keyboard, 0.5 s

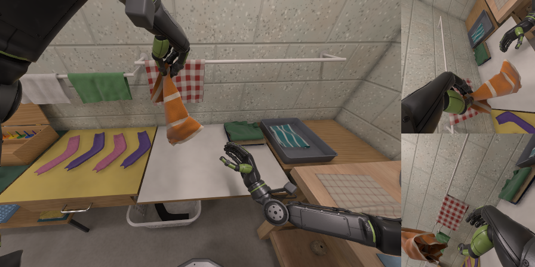R 93 363 326, -87 -29 39, 41 0 91, 55, tips 15 12 124, 21 81 125, 4 82 125, -13 82 122, -27 84 109. L -90 102 370, -39 84 38, -84 -16 -52, 0, tips 17 -43 122, 22 -58 126, 5 -59 124, -13 -53 121, -28 -54 110. Base. Head 0 40. Camera 599, 0 65 76, 100 0 0

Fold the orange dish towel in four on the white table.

R> a25 f19 s11 i6 e5 j11 x3 thumb 0 1 0 middle 0 -1 0 ring 0 -1 0 little 0 -1 0 L> d5 r11 w4 k2 q11 l2 x1
